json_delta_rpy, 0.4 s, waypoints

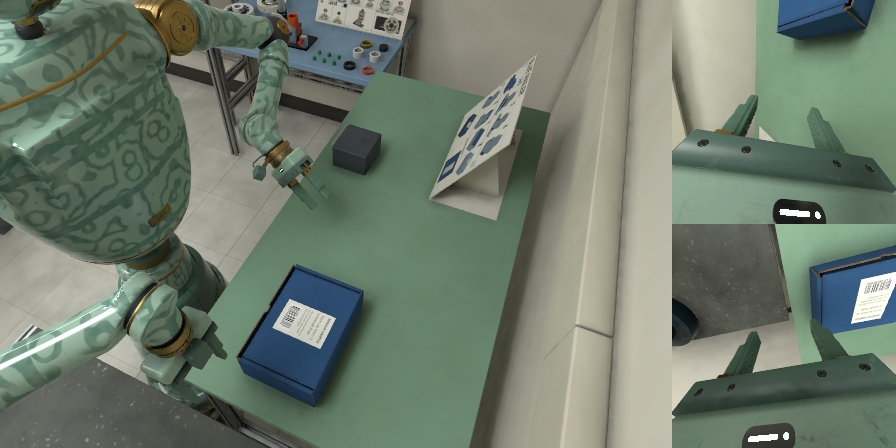R 449 -210 996, 21 2 -98, -11 99 0, 70. L 384 251 951, 81 -10 -58, -57 7 -82, 70. Base. Camera 772 -327 1726, -32 54 -78, 87 50 -1

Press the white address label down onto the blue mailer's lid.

{"right": {"position": {"x": -14.3, "y": -15.2, "z": 4.0}, "rotation": {"roll": -0.1, "pitch": 2.1, "yaw": 0.0}}, "left": {"position": {"x": 3.8, "y": 25.3, "z": 6.0}, "rotation": {"roll": 0.1, "pitch": -0.1, "yaw": -0.3}}, "base": {"forward": 0.0, "left": -0.2, "turn_left": 0.0}}
